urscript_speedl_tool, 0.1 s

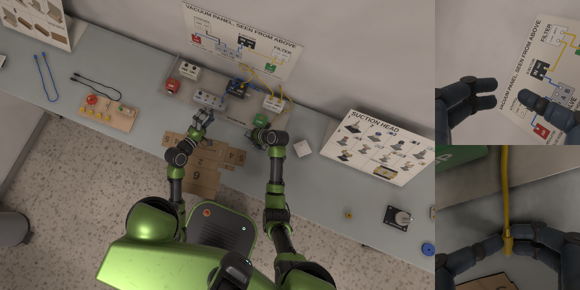R 195 1446 346, -3 100 -3, 83 1 -56, 7, tips 0 -12 127, 12 11 129, -12 12 130. L -26 1115 404, 47 -51 72, 44 84 31, 23, tips 0 20 130, 12 -20 131, -12 -19 131. Base. Camera 1438, 0 97 23, 100 0 0

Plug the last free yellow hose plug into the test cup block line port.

speedl(in_tool([0.000, 0.003, 0.000, 0.00, 0.00, 0.00]), a=5) # right
rq_move(255) # right
set_thumb([0.000, 0.000, 0.000]) # right
set_index([0.000, 0.000, 0.000]) # right
set_middle([0.000, 0.000, 0.000]) # right
speedl(in_tool([0.000, 0.000, 0.000, 0.00, 0.00, 0.00]), a=5) # left
rq_move(209) # left
set_thumb([0.000, 0.000, 0.000]) # left
set_index([0.000, 0.000, 0.000]) # left
set_middle([0.000, 0.000, 0.000]) # left
set_base([0.000, 0.000, 0.00])
